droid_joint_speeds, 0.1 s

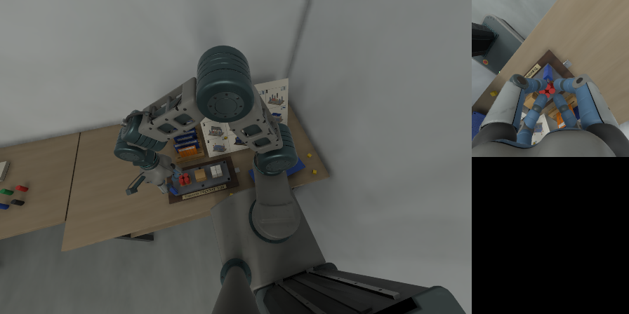R joints 14 -92 22 109 2 48 77, 308 324 149, 2 0 -100, 100 -2 2, 24, tips 0 -22 157, 22 0 157, 0 21 157, -22 0 158. Torso joints 582. Base. Head -17 62. Camera 1 145 785, 45 -14 -88, -29 -96 0

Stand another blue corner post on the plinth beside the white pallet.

[0.22, 0.42, 0.07, -0.09, 0.00, 0.01, -0.40, 0.85, 0.000, 0.000, 0.000, 0.000, 0.000, 0.000, 0.000, 0.000, 0.000, 0.000, 0.000, 0.000, 0.000, 0.000, 0.000, 0.00, 0.00, 0.00]
